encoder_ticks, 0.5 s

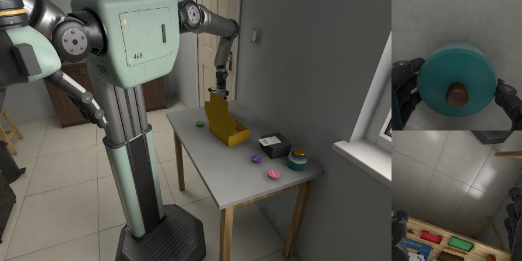R joints -4 132 15 109 -82 42 30, 411 -438 606, 0 0 -100, 0 100 0, 126, tips 0 -75 145, 23 74 147, 0 74 147, -23 74 147. L joints 13 78 -139 63 36 10 24, -61 705 51, 0 0 -100, -11 99 0, 91, tips 0 56 145, 23 -48 147, 0 -54 147, -23 -48 146. Torso joints 908. Base. Camera 770 -519 788, -56 64 -53, 77 64 -3
1997,3546,2220,3293,1117,2523,2389,126,0,-75,145,23,74,147,0,74,147,-23,74,147,2194,2939,466,2768,2455,2167,2325,91,0,56,145,23,-48,147,0,-54,147,-23,-48,146,908,0,0,2048

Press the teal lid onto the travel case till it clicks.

1997,3546,2220,3293,1117,2523,2389,126,0,-75,145,23,74,147,0,74,147,-23,74,147,2185,3024,546,2853,2396,2191,2238,77,0,17,140,23,-24,145,0,-32,147,-23,-26,144,908,0,0,2048
